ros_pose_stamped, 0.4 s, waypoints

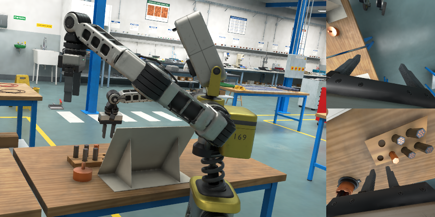R 441 -474 134, 6 -16 -99, 92 38 0, 30. L 502 234 448, 0 0 -100, 0 100 0, 110. Base. Camera 302 1314 637, -7 -98 -18, -99 5 12
right_pose: {position: {x: 0.4408, y: -0.4745, z: 0.1340}, orientation: {x: 0.554, y: 0.829, z: -0.048, w: 0.068}}
right_gripper: {position: 0.0297}
left_pose: {position: {x: 0.5025, y: 0.2342, z: 0.4479}, orientation: {x: 0.000, y: 1.000, z: 0.001, w: 0.001}}
left_gripper: {position: 0.1100}
base: {forward: 0.0000, left: 0.0000, turn_left: 0.000}

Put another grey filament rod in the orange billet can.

right_pose: {position: {x: 0.4804, y: -0.4038, z: 0.1205}, orientation: {x: 0.562, y: 0.821, z: -0.057, w: 0.084}}
left_pose: {position: {x: 0.5025, y: 0.2342, z: 0.4478}, orientation: {x: 0.000, y: 1.000, z: 0.000, w: 0.001}}
